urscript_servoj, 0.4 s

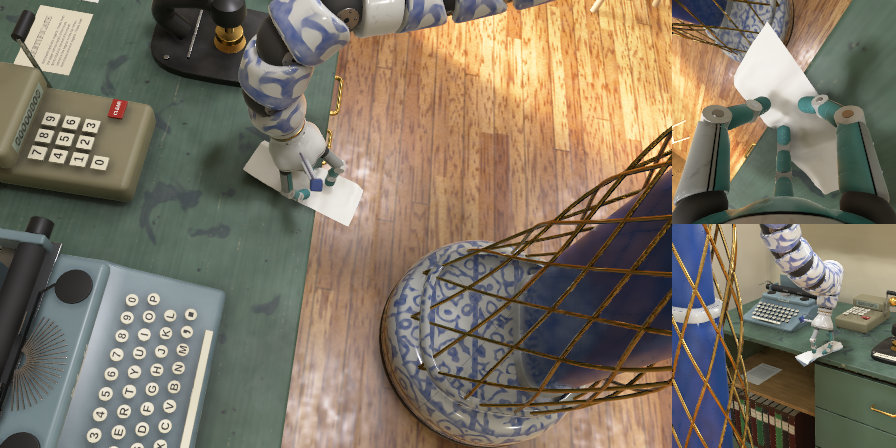R joints -39 7 16 16 39 -36 27, 562 -29 800, -34 0 -94, 94 1 -34, 37, tips 0 -26 147, 23 14 147, -24 13 147. Torso joints 829. Camera 575 457 1664, -6 -43 -90, -99 -11 12
servoj([-0.6759, 0.1210, 0.2864, 0.2872, 0.6863, -0.6286, 0.4706])
rq_move(188)
set_thumb([0.000, -0.026, 0.147])
set_index([0.023, 0.014, 0.147])
set_middle([-0.024, 0.013, 0.147])
set_torso([0.829])

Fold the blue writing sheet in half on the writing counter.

servoj([-0.6744, 0.1233, 0.2871, 0.2830, 0.6761, -0.6124, 0.5047])
rq_move(189)
set_index([0.023, 0.013, 0.147])
set_middle([-0.023, 0.014, 0.147])
